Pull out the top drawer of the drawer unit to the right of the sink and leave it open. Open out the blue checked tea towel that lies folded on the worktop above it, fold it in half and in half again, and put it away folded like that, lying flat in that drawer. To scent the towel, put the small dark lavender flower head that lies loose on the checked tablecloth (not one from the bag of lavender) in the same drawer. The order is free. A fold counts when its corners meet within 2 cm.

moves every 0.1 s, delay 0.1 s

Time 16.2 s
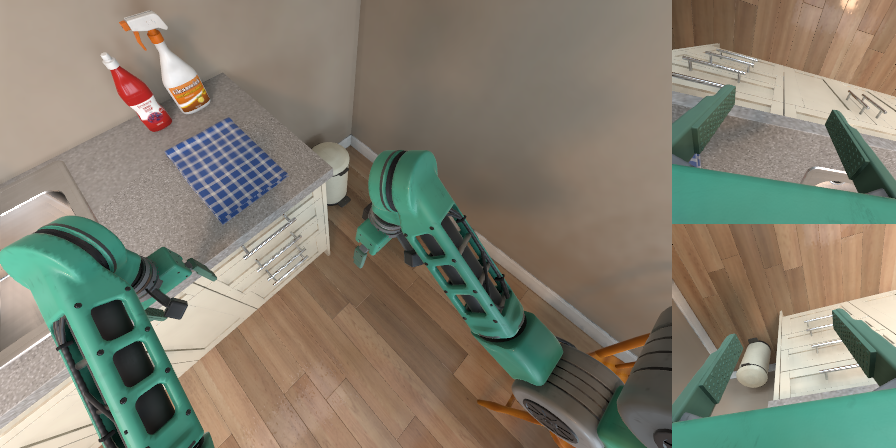C565 R521635297500600500427500432104e580608233 L422634271500600500427500431104e469592192 E457565

hold
B496502500
B485506500
B470511499
B457516499
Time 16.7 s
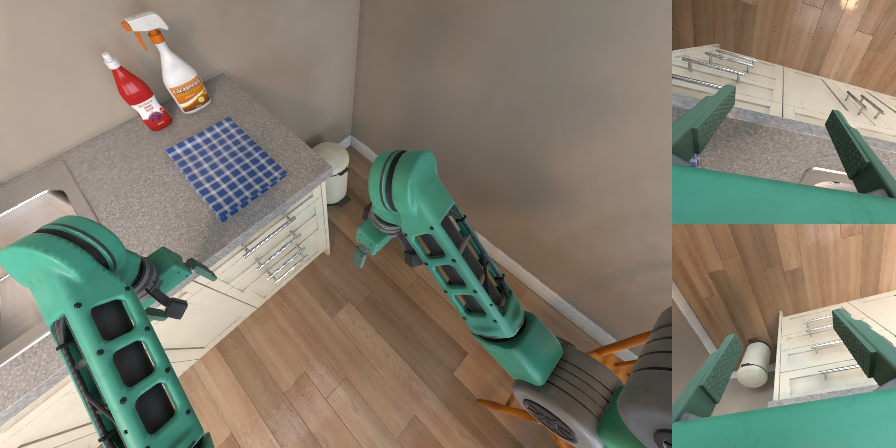C565 R521635298500600500427500432104e580608233 L421634271500600500427500432104e469592191 E457565

B449519499
B445521499
B448520498
B456517498
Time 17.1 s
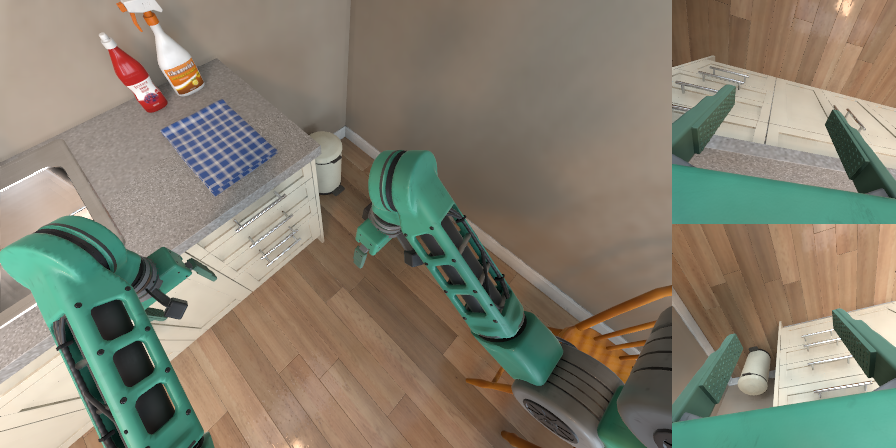C565 R521635297500600499427500432104e580607233 L422634271500600500427500431104e469592192 E457565

B468512499
B482507500
hold
hold
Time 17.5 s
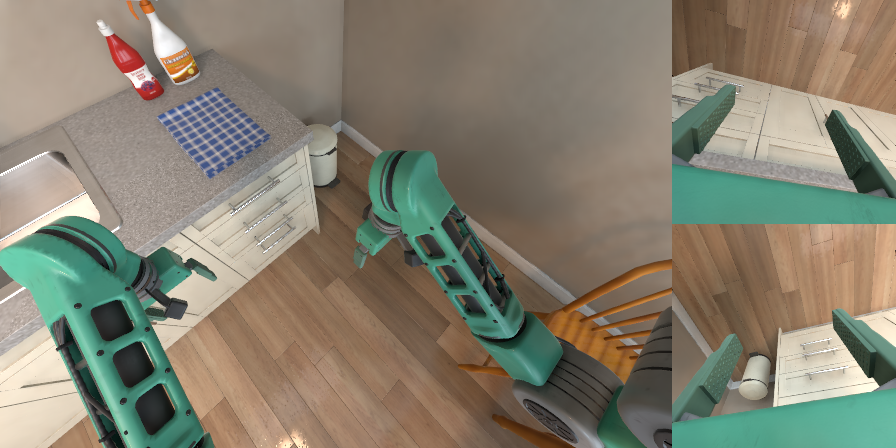C565 R521635297500600500427500432104e580608233 L422635270500600500427500431104e469592192 E457565

hold
hold
hold
hold
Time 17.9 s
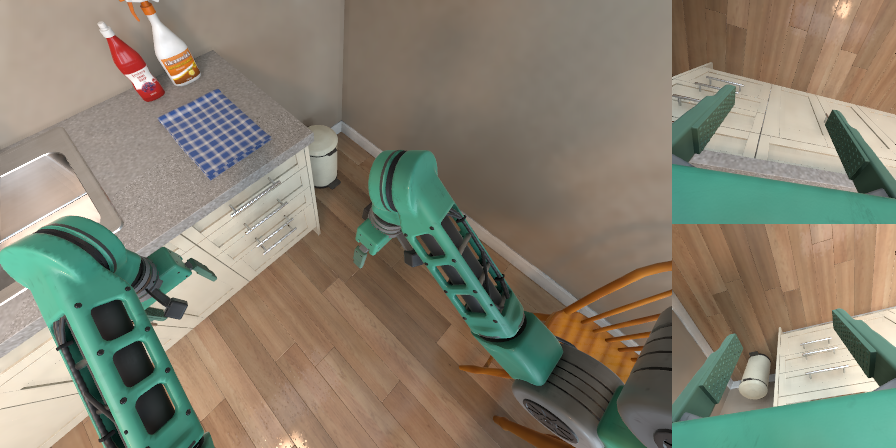C565 R521635297500600500427500432104e580608233 L422634271500600500427500431104e469592192 E457565

hold
R480510514507490501460
R459519529514480502460e484526518 Le500499500
R444524538518475504460
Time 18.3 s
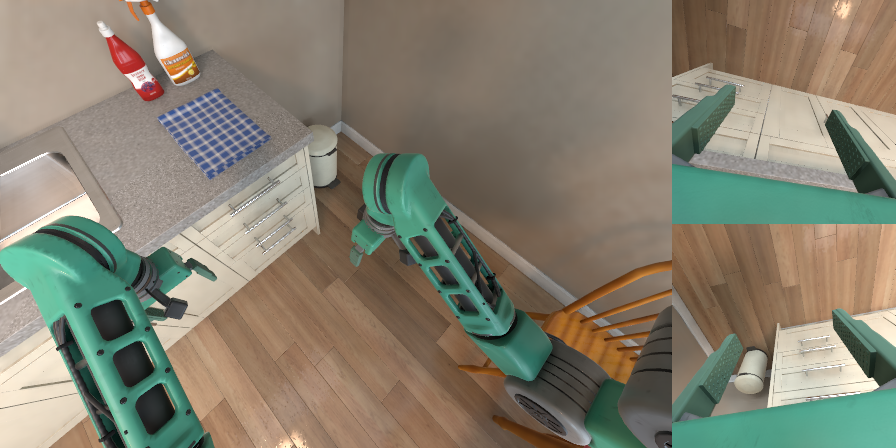C565 R514639303498600508437505423104e577613237 L422634271500600500427500431104e469592192 E457565

R443524539519474504500
R442524539519473505460
R441523538519473505460
R441523538520473505460
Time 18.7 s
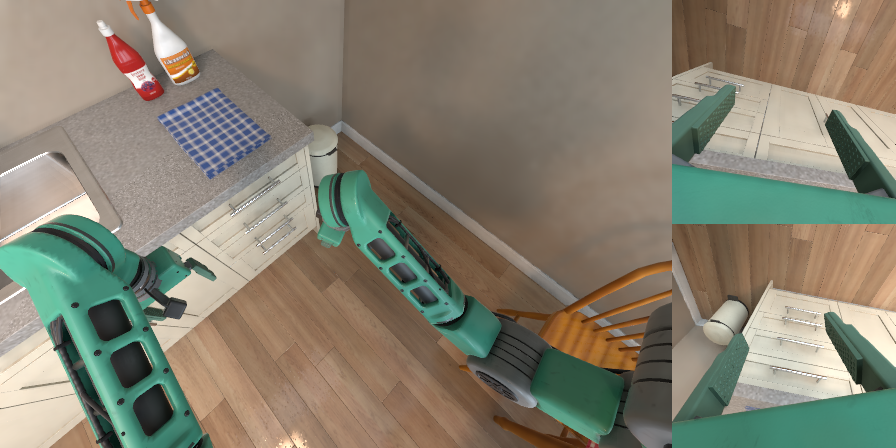C565 R491648318486594530467524409077e568621244 L422634271500600500427500431104e469591192 E457565

R441523537520473505460
R440523536520473505466
R440522535519473505500
R442524534520474504500
